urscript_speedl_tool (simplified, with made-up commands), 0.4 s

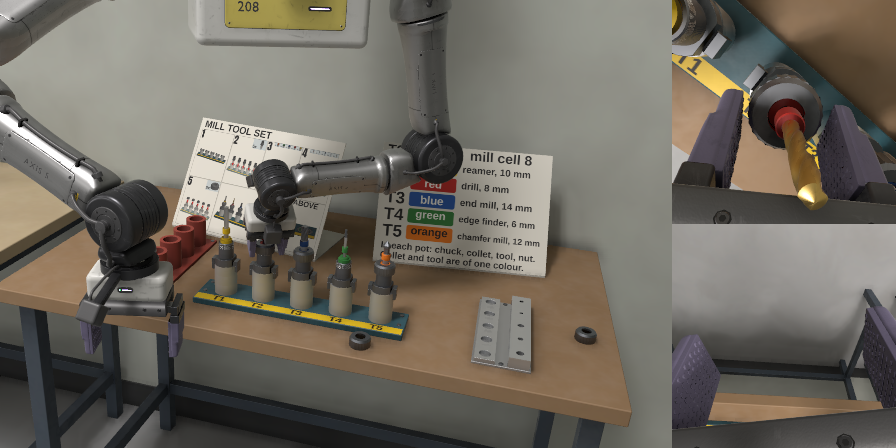R -230 496 781, 1 100 0, -100 1 -2, 94. L -108 596 1320, -11 91 40, 96 0 28, 50. Base. Camera 736, 2 38 93, 100 -6 0

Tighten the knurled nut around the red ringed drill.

right: speedl(in_tool([0.000, 0.000, 0.000, 0.00, 0.00, 0.00]), a=5)
right: rq_move(0)
left: speedl(in_tool([0.005, -0.013, 0.001, -0.45, -0.01, 1.04]), a=5)
left: rq_move(165)
set_base([0.000, 0.000, 0.000])
